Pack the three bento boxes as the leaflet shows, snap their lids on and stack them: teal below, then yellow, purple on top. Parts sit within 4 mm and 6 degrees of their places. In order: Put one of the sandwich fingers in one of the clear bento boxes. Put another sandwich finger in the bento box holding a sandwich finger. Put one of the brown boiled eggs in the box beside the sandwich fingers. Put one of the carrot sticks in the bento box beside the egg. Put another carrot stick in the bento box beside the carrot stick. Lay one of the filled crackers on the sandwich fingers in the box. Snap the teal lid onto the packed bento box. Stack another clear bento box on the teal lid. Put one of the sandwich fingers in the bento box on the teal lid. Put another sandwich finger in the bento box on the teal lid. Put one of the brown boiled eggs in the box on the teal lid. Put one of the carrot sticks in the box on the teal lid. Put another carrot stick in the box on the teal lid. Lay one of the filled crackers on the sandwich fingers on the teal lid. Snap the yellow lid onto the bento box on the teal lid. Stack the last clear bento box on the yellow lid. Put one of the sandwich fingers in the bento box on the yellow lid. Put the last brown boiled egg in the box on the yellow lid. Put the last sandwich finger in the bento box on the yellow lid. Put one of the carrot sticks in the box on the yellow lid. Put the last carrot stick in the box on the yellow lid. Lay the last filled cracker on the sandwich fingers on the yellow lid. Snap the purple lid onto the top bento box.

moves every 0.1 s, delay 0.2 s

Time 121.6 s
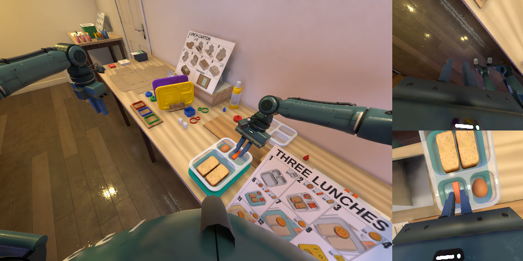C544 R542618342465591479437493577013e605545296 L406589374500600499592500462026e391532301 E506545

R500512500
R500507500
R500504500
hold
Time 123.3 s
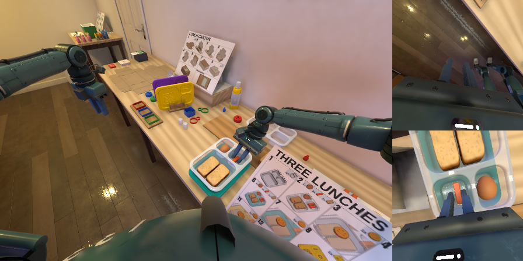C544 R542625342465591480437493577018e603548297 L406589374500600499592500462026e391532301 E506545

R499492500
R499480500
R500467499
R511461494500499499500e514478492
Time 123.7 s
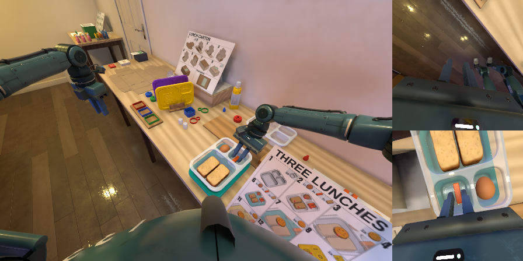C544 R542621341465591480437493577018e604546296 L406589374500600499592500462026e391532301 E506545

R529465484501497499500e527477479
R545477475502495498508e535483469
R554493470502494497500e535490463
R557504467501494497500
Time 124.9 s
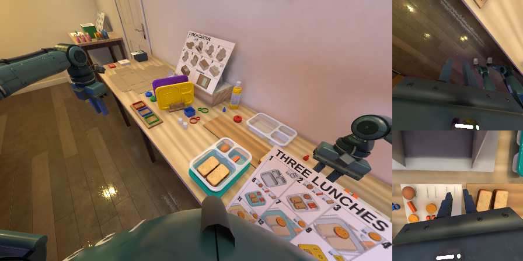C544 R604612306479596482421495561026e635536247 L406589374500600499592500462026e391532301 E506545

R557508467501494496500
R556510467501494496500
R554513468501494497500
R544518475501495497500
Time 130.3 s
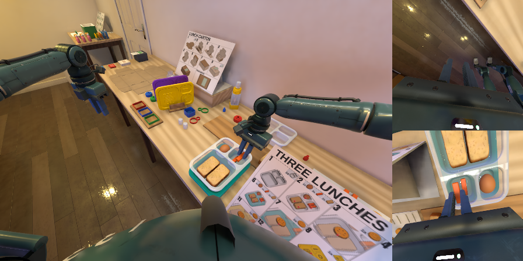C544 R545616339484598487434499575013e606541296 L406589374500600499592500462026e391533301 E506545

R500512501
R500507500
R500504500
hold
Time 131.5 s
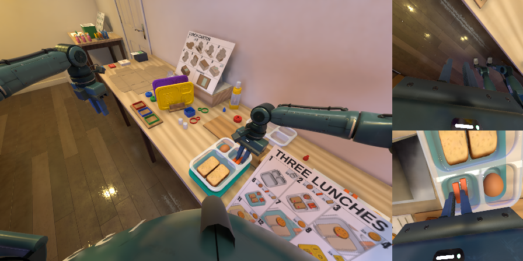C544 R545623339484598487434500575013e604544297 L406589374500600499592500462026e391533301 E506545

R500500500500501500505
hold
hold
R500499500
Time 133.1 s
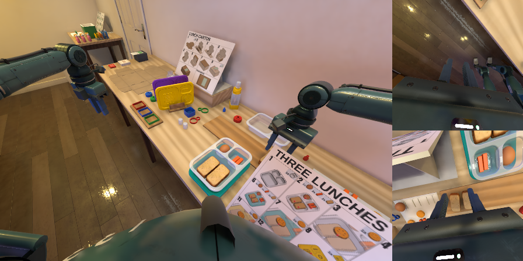C544 R575601327488599491439500579056e626532274 L406589374500600499592500462026e391532301 E506545

R557513475501503497500
R558514474502503497500
R559514474502503497500
R559513475502503497500
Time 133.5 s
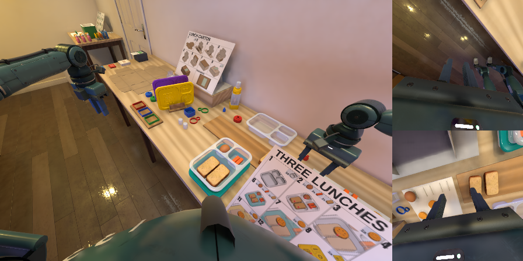C544 R601607316492599494442500582058e634535252 L406589374500600499592500462026e391532301 E506545

R558512475502503497500
R559511473502503497500
R559510473501503497500
R558511475501503497500
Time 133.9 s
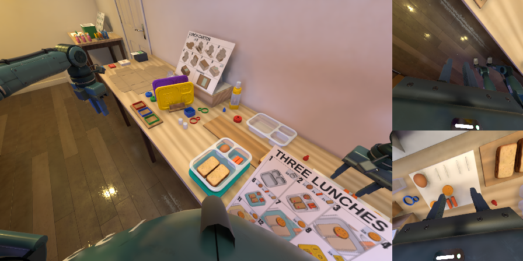C544 R627612304496600497446500584058e637537234 L406589374500600499592500462026e391532301 E506545

R555517477502503497500
R548524479502502497500
R531528486501501498500
R514526494
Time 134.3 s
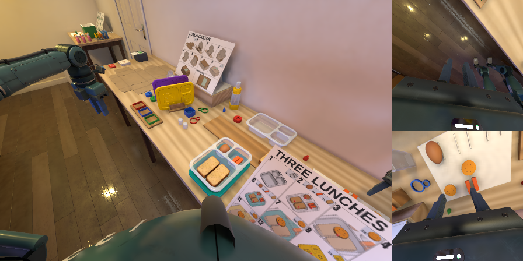C544 R651620294499600500450500586058e636537226 L406589374500600499592500462026e391532301 E506545

R504517499
R501507500
hold
hold
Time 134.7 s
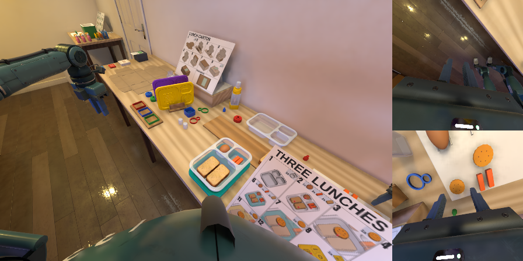C544 R655628292500600500450500586058e636537229 L406589374500600499592500462026e391532301 E506545

hold
R501511499500501500500
R502522498
R501525498
R501521500
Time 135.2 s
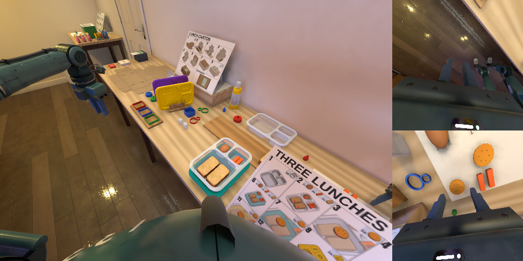C544 R655631292500600500451500587058e637538231 L406589374500600499592500462026e391532301 E506545

R500513500
R499506501501500500481
R500502501
hold
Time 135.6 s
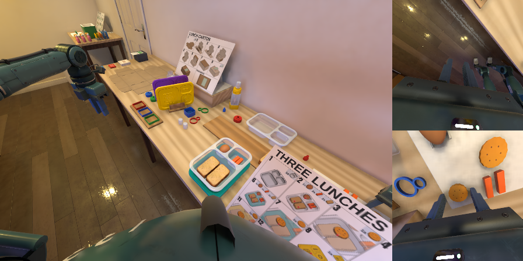C544 R655639292500600500451500587058e636539234 L406589374500600499592500462026e391532301 E506545

hold
hold
hold
hold
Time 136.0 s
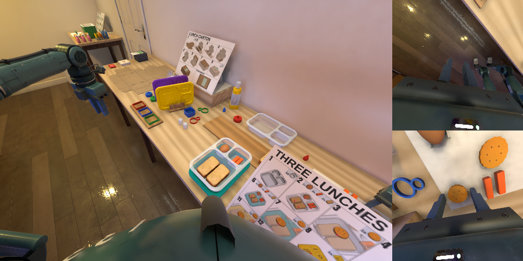C544 R655639292500600501451499587056e636539234 L406589374500600499592500462026e391532301 E506545

hold
R500498500
R501485500500500500496
R501468500
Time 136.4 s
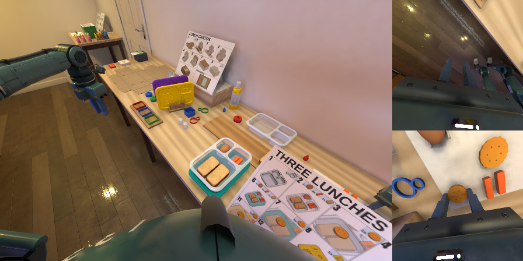C544 R655639292500600501451499587043e637539234 L406589374500600499592500462026e391532301 E506545

R497451501
R492440502
R481442503
R469447504
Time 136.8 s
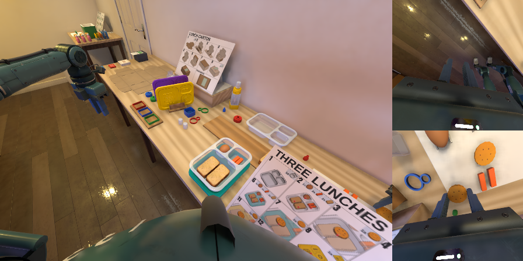C544 R655622292500600501451499587043e636536225 L406589374500600499592500462026e391532301 E506545

R456456506499501500500
R446462507
R441467509499501501500
R439469510500501501500
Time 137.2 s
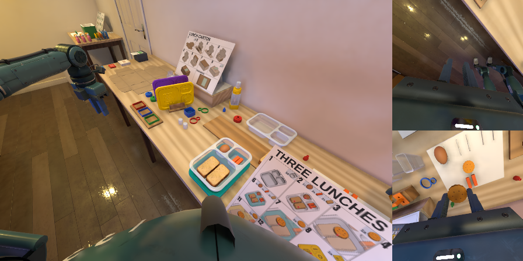C544 R640600294501600501451500587043e635535220 L406589374500600499592500462026e391532301 E506545

R441470508500501501500
R441469506499501501500
R441469507499501501500
R440469509500501501500
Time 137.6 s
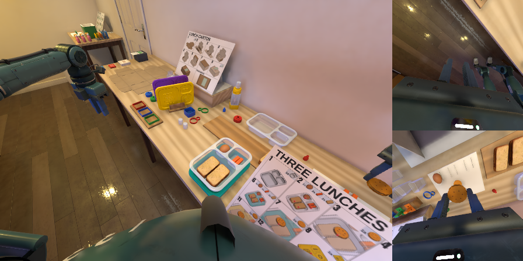C544 R614586298501600501453500588043e636535227 L406589374500600499592500462026e391532301 E506545

R440469509
R440469509499501501500e492483554
R440469508e487477557
R439468507500501501500e481475557
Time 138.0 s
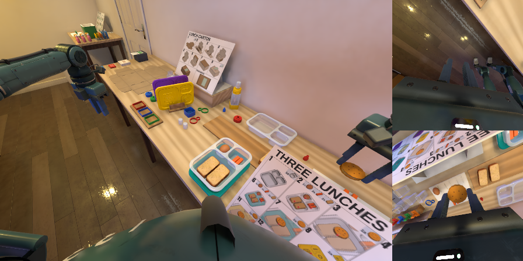C544 R588572301501600501454499589043e635531248 L406589374500600499592500462026e391532301 E506545

R439470507500501501500e474474557
R439469507e467472556
R439469507499501501500e462471551
R440471507e457470545
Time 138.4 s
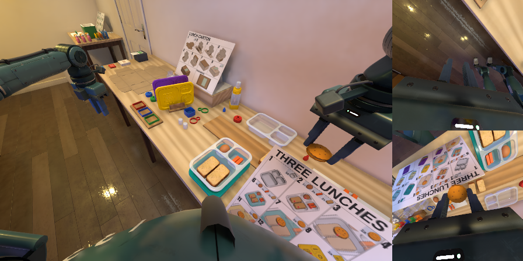C544 R562559305501600501456500590043e624520273 L406589374500600499592500462026e391532301 E506545

R439481508500501501500e453475541
R442496508e454484535
R460526505500501500500e471502525
R480553503e490519516
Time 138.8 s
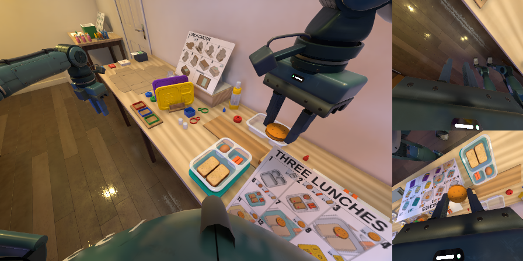C544 R536548308501600500457500590043e604509291 L406589374500600499592500462026e391533301 E506545

R494566500
R499569499
R500569499
R500564499e502532505
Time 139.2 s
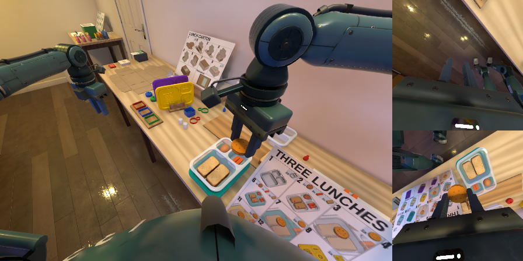C544 R527571309501600500458500591043e601520297 L406589374500600499592500462026e391532301 E506545

R501550499e500523503
R501533500
R501517500
R500506500
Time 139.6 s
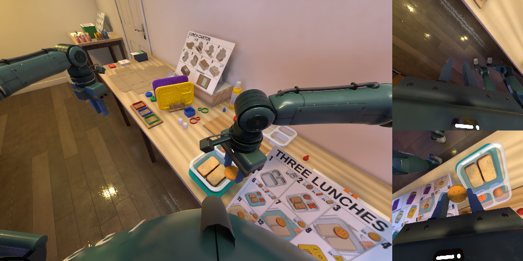C544 R527596308501600500458500591043e601531299 L406589374500600499592500462026e391532301 E506545

R500502500
hold
hold
hold
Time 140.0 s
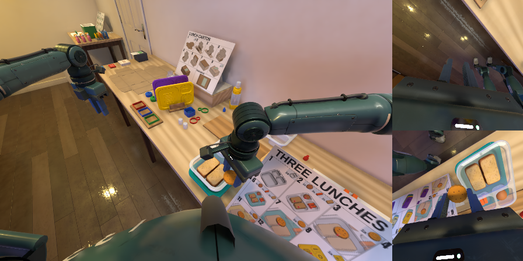C544 R527599308501600500458500591043e601532299 L406589374500600499592500462026e391532301 E506545

hold
B501503496
B501507492
B502511487
B503514483
B504517479
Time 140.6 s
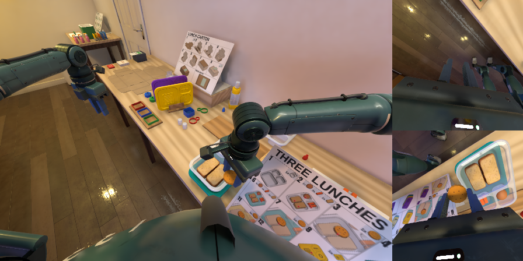C544 R527599308501600500458500591043e601532299 L406589374500600499592500462026e390532302 E506545

B504520476
B504523473
B505525469
B506528466
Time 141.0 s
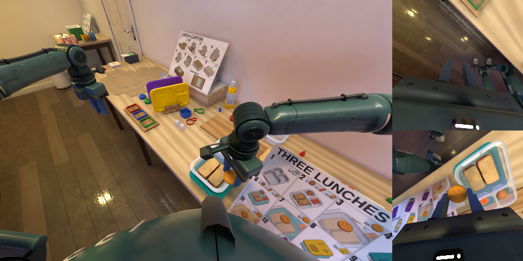C544 R527599308501600500458500591043e601532298 L406589374500600499592500462026e390532302 E506545

B507530462
B507532460
B508534458
B508535457
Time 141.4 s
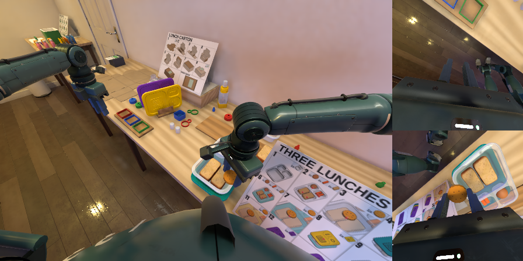C544 R528599308501600500458500591043e601532298 L406589374500600499592500462026e390532303 E506545

B508536455
B508537454
B508538453
B509539453
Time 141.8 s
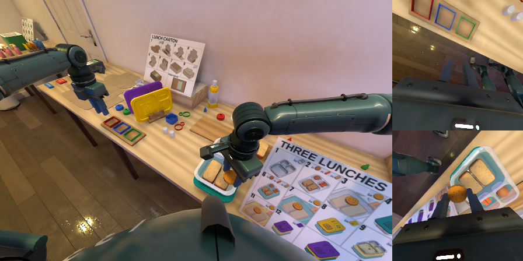C544 R527599308501600500458500591043e600532298 L406589374500600499592500462026e390532303 E506545

B509538454
B508537455
B508536456
B508535456
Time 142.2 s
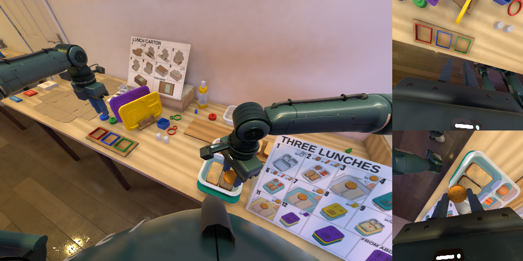C544 R528599308501600500458500591043e601532298 L406589374500600499592500462026e390532303 E506545

B508533458
B507532461
B506531463
B506528465
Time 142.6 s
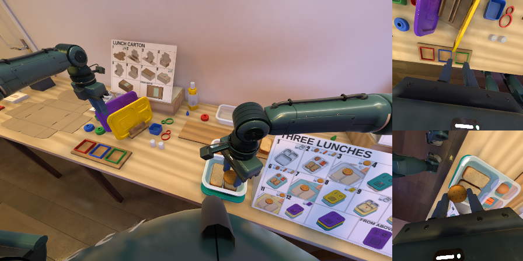C544 R528599308501600500458500591043e601532298 L406589374500600499592500462026e390532303 E506545

B506526468
B505523472
B504520476
B503517480
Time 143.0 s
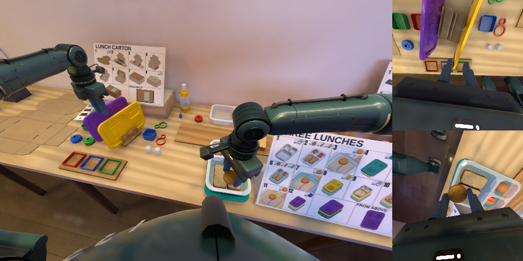C544 R527599308501600500458500591043e601532298 L406589374500600499592500462026e390532302 E506545

B502514483
B502510487
B502506492
B501503496
